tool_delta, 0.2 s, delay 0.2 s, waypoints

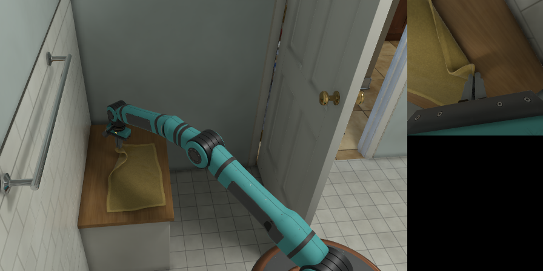R -358 1279 1461, -8 99 6, -92 -10 39, 3. Camera 1784, 3 63 77, 100 -5 0

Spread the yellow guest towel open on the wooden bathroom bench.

R488546518479497553497
